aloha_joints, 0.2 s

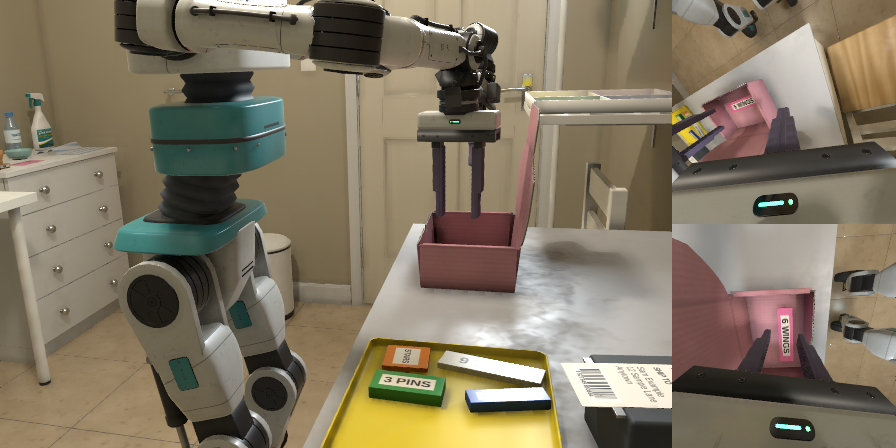R joints 83 16 -91 85 83 -86 -8, 478 -35 116, 1 0 -100, -98 21 -1, 49. L joints 72 51 -70 89 95 -84 20, 503 220 160, -1 -35 -94, 28 90 -33, 0. Torso joints 392. Base. Camera 508 -1043 361, -23 94 -26, 97 23 -4
[1.250, 0.883, -1.213, 1.560, 1.656, -1.470, 0.345, 0.00, 1.440, 0.284, -1.591, 1.488, 1.441, -1.498, -0.145, 0.38, 0.392, 0.000, 0.000, 0.000]

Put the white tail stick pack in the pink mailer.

[1.251, 0.883, -1.214, 1.561, 1.656, -1.471, 0.346, 0.00, 1.439, 0.430, -1.564, 1.569, 1.450, -1.525, 0.006, 0.38, 0.392, 0.000, 0.000, 0.000]
